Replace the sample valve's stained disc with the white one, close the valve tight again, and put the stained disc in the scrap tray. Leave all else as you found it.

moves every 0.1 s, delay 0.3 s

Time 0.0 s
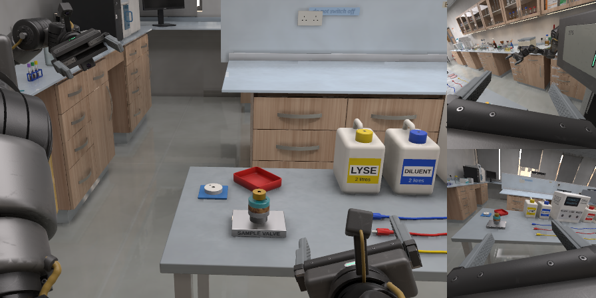C521 R542584387516507598593465488110e477595288 L433545494555509417421537451110e337572544

hold
B501500494
B504500479
R500500499 B508500461
L503500499 B510500450
B510500450
B508500460
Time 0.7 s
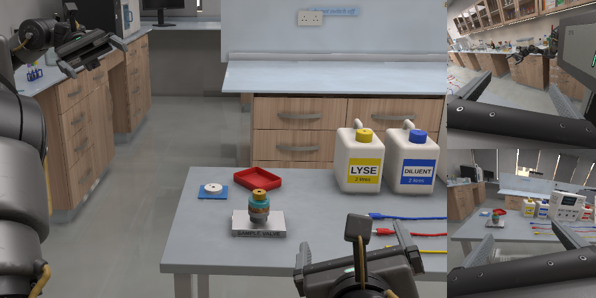C521 R542584381520507598592464484110e475595286 L438545493552509415419537454110e341572546

B504500479
L497500501
R499499502 L497500502
hold
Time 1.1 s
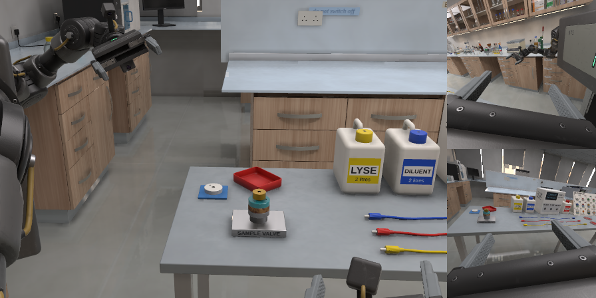C521 R542584363532507594589465472110e462595277 L454545487540510409414537466110e366572553

hold
hold
hold
hold
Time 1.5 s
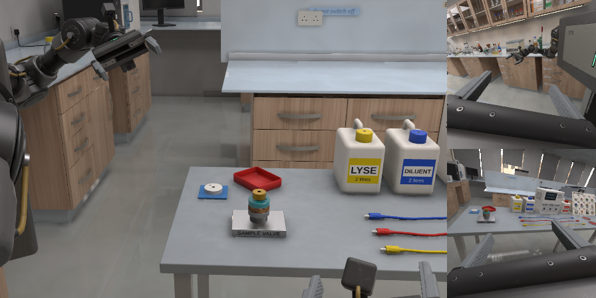C521 R542584363533507594589465472110e461595277 L454545487540509409414537466110e368572553

R499499500
hold
hold
L507506499504500501460
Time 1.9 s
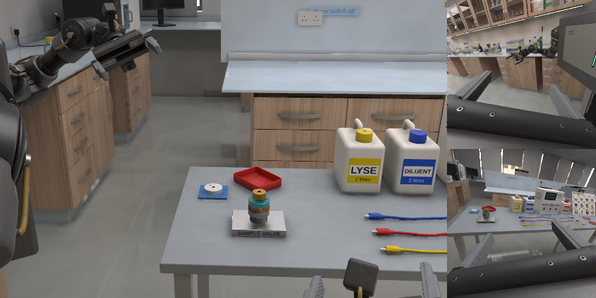C521 R542584363533507594589465472110e461595277 L454545487540509409414537466110e368572553

L515513498509500503460
L527522496516500505460
L537529494522501507462
L543534494526501508500
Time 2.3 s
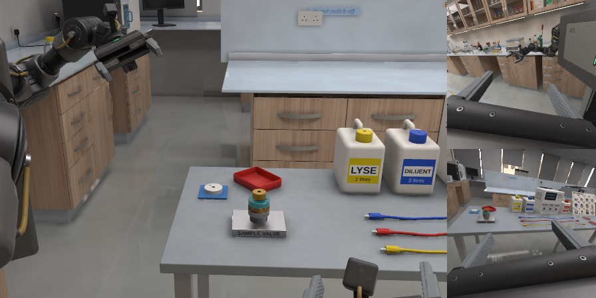C521 R542584363533507594589465472110e461595277 L455547487540513409413538467097e369571553

L545537494528501508500e565459499
L545538495529502509500e562448495
L544537496529502509500e560444489
L545536497529502509500e561441482
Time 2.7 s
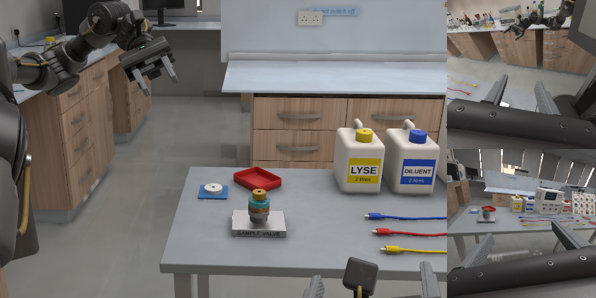C521 R542584363533507594589465472110e461595277 L470558485536542417409537479052e389563555

L545536497529502509500e562442471
L545536497529502509500e563443461
L545535497528502510500e563444450
L545534498528503510500e563447437
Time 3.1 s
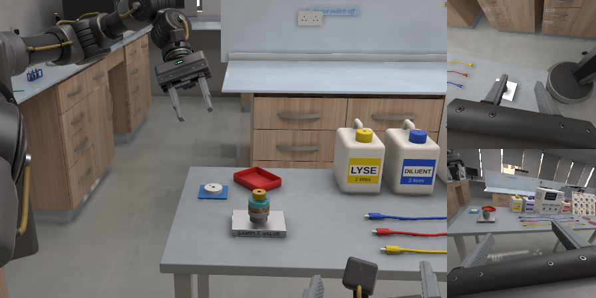C521 R542584363533507594589465472110e461595277 L486571483527571435405532494052e413543551

L544534498528503510500e563455423
L541535498526503509500e559470415
L537536498523502508500e551487414
L527536499517502506500e535503434
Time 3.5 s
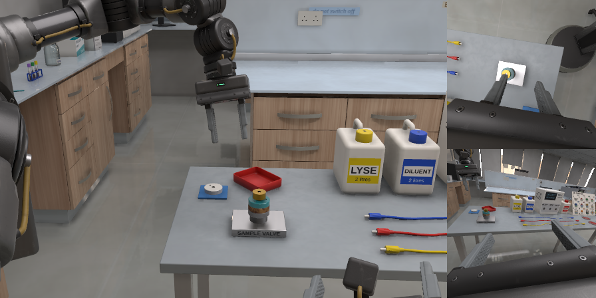C521 R542584363533507594589465472110e461595277 L506587483511595471402515510052e438521532

L516534499510501503500
L506529500
L501521500501500500500
L500511500
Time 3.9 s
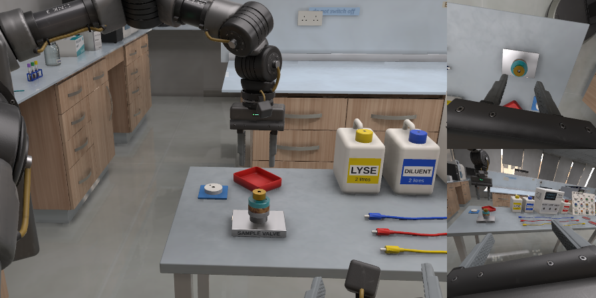C521 R542584363533507594589465472110e461595277 L519601482500600498401501515052e458514500

hold
L500501498
hold
hold
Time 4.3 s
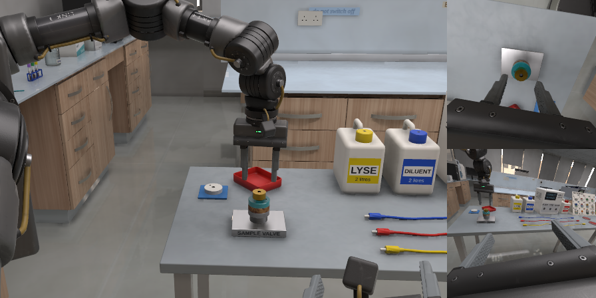C521 R542584363533507594589465472110e461595277 L520608483500600500401500515052e462519496

L500503500500503500490
L500506500500507500500
L500510499500510500500
L500512500500510500500
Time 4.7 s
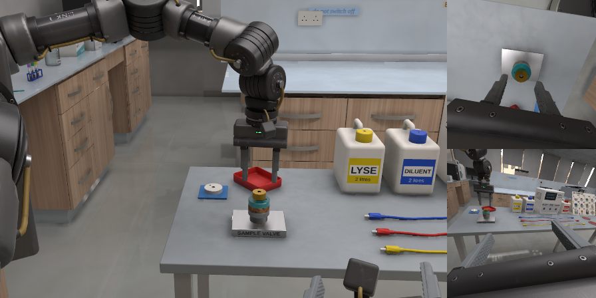C521 R542584363533507594589465472110e461595277 L520608482500600500401500516052e462519496

L500515500500509500500
L500518500500506500500
L500517500
L500513500
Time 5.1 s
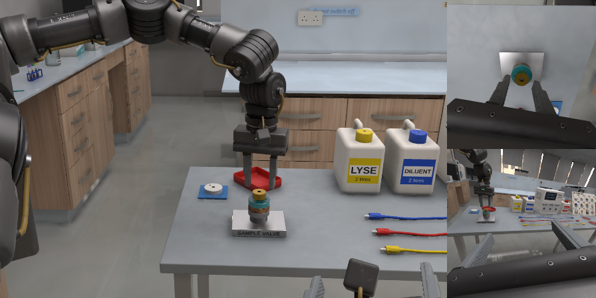C521 R542584363533507594589465472110e461595277 L520612482500600500404500527042e462521496

L500507501
L500503500
hold
hold
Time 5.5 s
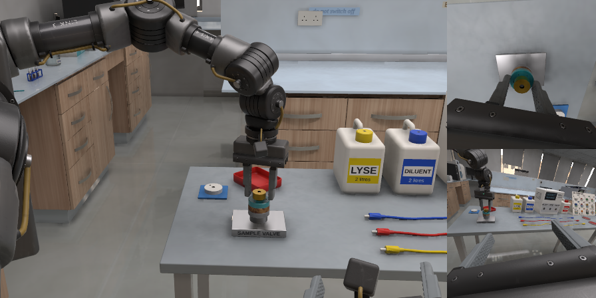C521 R542584363533507594589465472110e461595277 L520618482500600500405500532042e463525495

hold
L500500501500501500460
L500500501500501500460
L499499500500500500460
hold
L501499500500500499471
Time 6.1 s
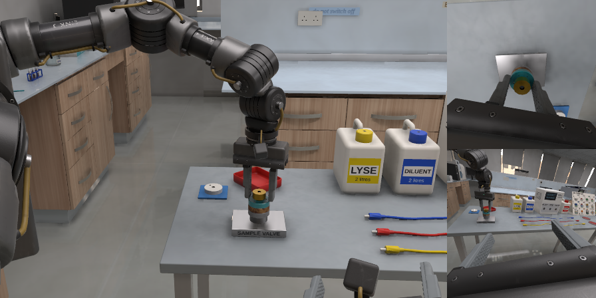C521 R542584363533507594589465472110e461595277 L520619482500600500405500532042e463525495

hold
L501499500500494500500
L501499500500483500500
L501499500500468500500
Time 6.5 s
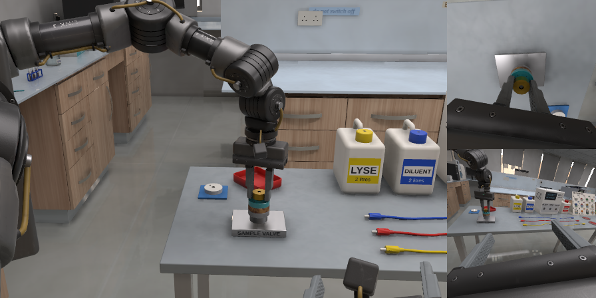C521 R542584363533507594589465472110e461595277 L520619482500600500405500532028e463525495

L501499500500454500500
L500499500500446500500
L500499500500443499500
L500499500500443500500e500508503
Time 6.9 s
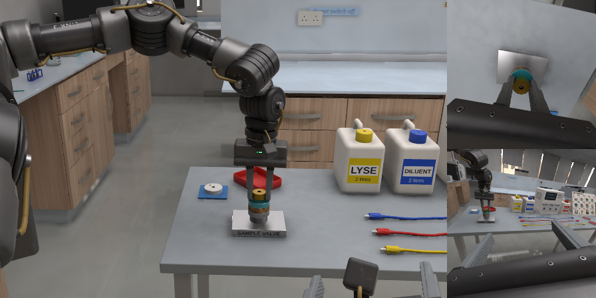C521 R542584363533507594589465472110e461595277 L520619482500600500400500503028e463527496

L500499500500443500500e500502501
L500499499500444500500e500499500
L499499499500444500500e499499502
L499499499500444500500e499501503
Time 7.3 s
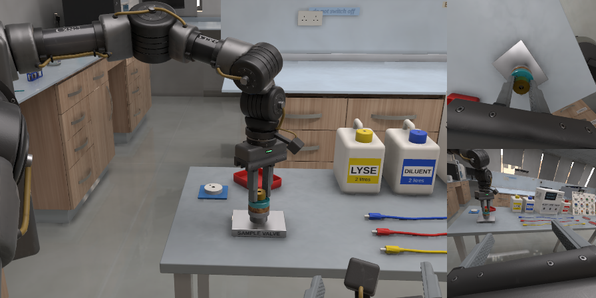C521 R542584363533507594589465472110e461595277 L520619482500600500427500432028e463531497

L499499499500444500500e500500500
L499499499500443500500e500499500
L499499498500443500500e500497499
L499499498500444500500e500497499
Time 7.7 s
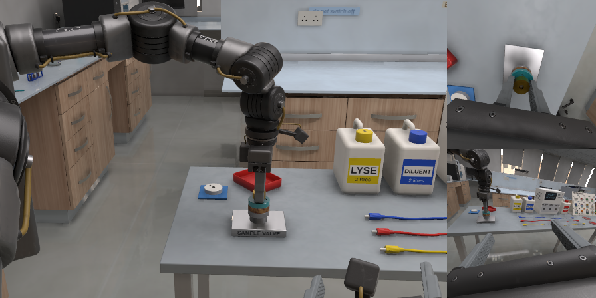C521 R542584363533507594589465472110e461596277 L520619482500600500496500400028e463531497

L499499498500444500500e500500500
L499499498500444500500e500503501
L499499498500444500500e500501500
L499499497500443500500e500498499
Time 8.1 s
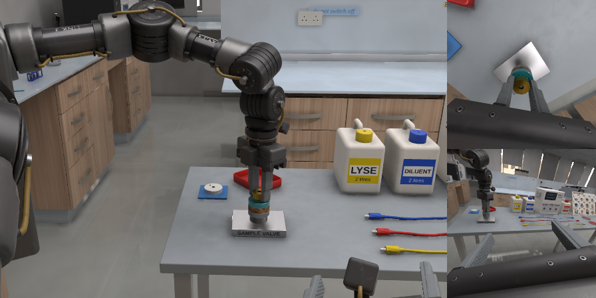C521 R542584363533507594589465472110e461595277 L520619483500600500568500426028e463530497

L500499497500444500500e501500497
L500499497500444500500e501499497
L500499497500444500500e501498497
L500499497500443500500
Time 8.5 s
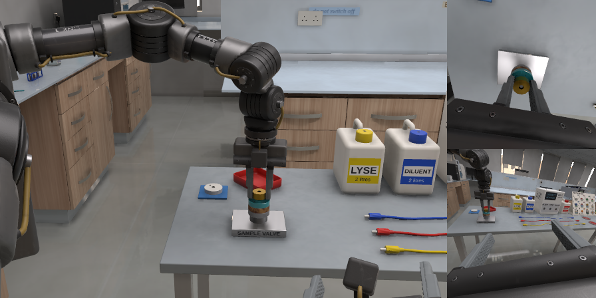C521 R542584363533507594589465472110e461596277 L520619483500600500599500486028e463531498

L501499497500443500500e501502498
L501499497499443500500e501500497
L501499498499444500500e500497499
L501499498499444500500e500498499
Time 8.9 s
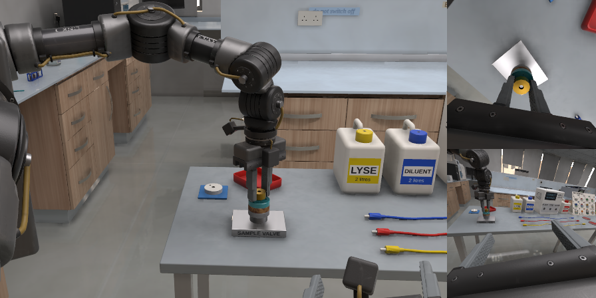C521 R542584363533507594589465472110e461595277 L520619483500600501574500567028e463531498

L501499498499444500500e500498499
L502499498499444500500
L502499498500444500500
L502499499500455500500
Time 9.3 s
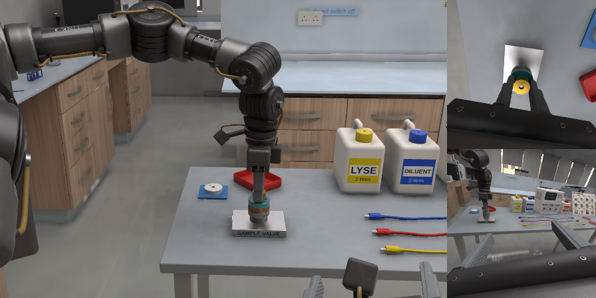C521 R542584363533507594589465472110e461595277 L519619483500600501514500599028e463531498

L502499499500476499500
hold
hold
hold
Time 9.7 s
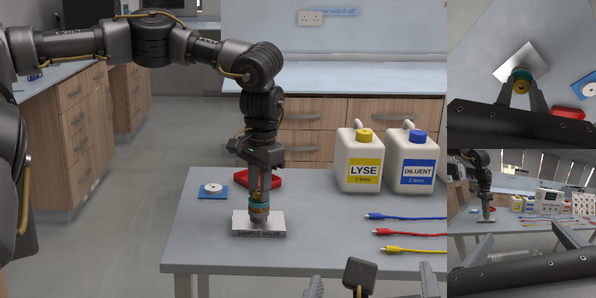C521 R542584363533507594589465472110e461596277 L519619482499600500445499583028e463534498

L500500500500500500500
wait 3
L500500500500501500514
L500500500500500500508
L500500500500500500500
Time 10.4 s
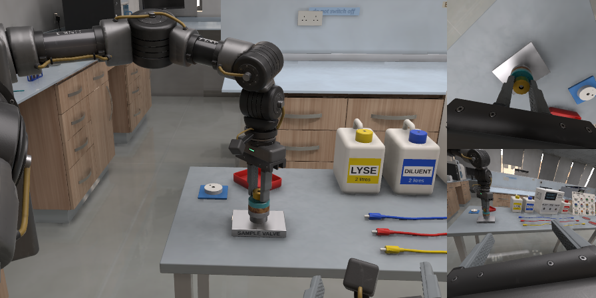C521 R542584363533507594589465472110e461596277 L519619482499600500439499579028e463534498

hold
hold
hold
L500500500500509500500e500494499
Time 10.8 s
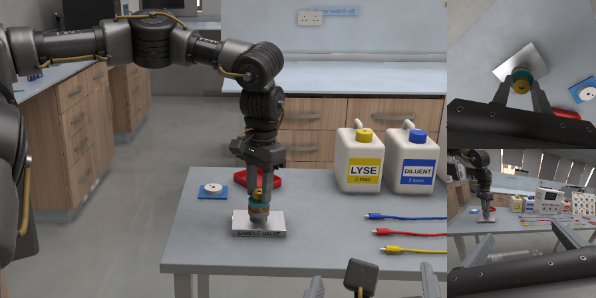C521 R542584363533507594589465472110e461596277 L520619482499600500439499579036e463534498

L501499500500529499500
L501499499500547500500e499483498
L500499500500555500500
L500500500500557500500
L500500500500557500500
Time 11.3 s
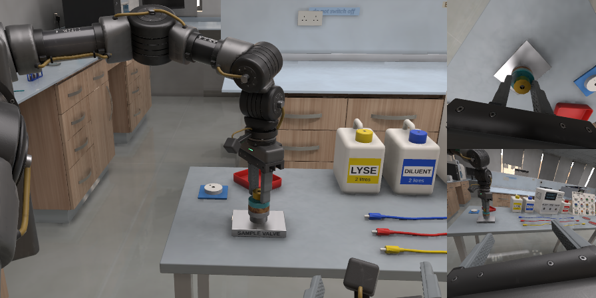C521 R542584363533507594589465472110e461595277 L520619482500600500460500592036e463532498

L500500500500557500500
L500499500500557500500
L499500500500556500500e500495498
L499499500500556500500
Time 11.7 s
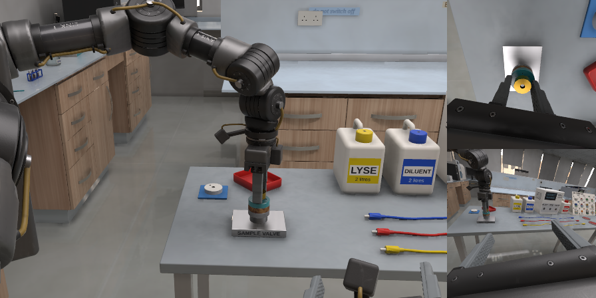C521 R542584363533507594589465472110e461596277 L520619482500600500537500593036e463527496

L500500500500556500500e500500500
L500500501500557500500e500501500
L500500501500557500500e500502501
L500500500500556500500
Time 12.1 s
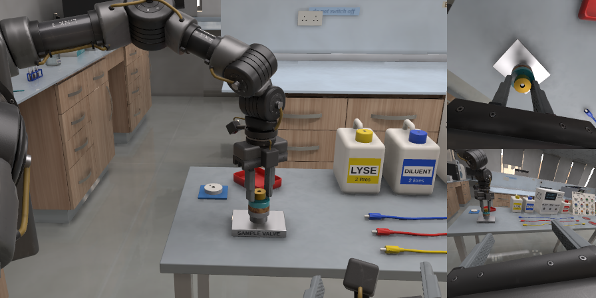C521 R542584363533507594589465472110e461595277 L520618482500600500592500540036e463524495

L500500500500556500500e500500500
L499500500500556500500e500501501
L500500500500557500500e500502501
L500500500500557500500e500500500
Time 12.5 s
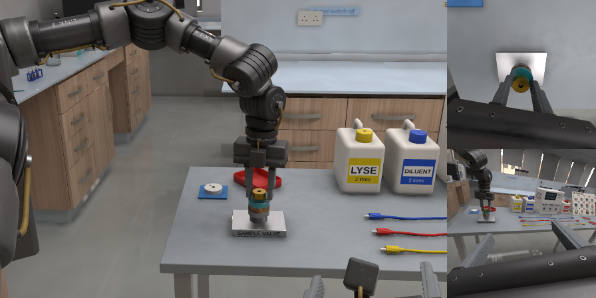C521 R542584363533507594589465472110e461595277 L520618482500600500596500473036e463524495

L500500500500557500500e499499501
L500499500500556500500e500498499
L500500500500557500500e499499501
L500500500500557500500e500502501
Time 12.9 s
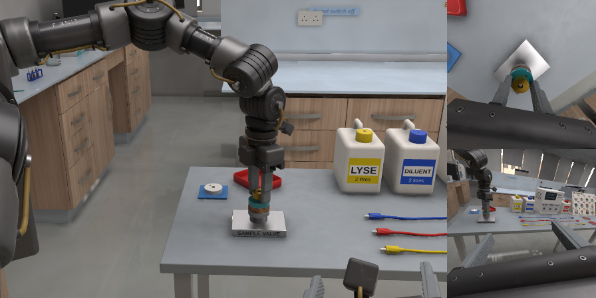C521 R542584363533507594589465472110e461595277 L520619482500600500540500408036e463524495

L499500500500557500500e500501501
L500500501500557500500e500499500
L500500500500549500500e500500500
L500500500500528500500
